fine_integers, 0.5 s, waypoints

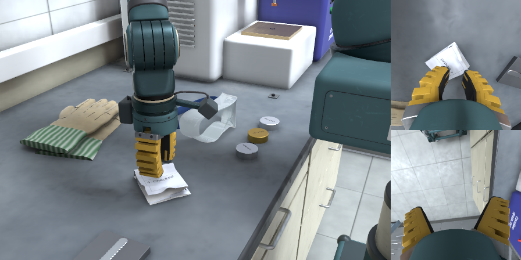R 537 40 1043, 0 0 -100, 0 100 0, 87. L -170 416 862, 0 0 -100, -99 -16 0, 26. Camera -680 81 1229, 79 41 -45, 46 -89 -1
53676,3973,104310,-15,31411,1,8701,-16971,41618,86242,23967,-20302,-12,2623

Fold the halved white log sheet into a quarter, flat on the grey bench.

53694,3951,104289,-16,31415,6,8699,-16444,41662,87342,23983,-20285,35,2466
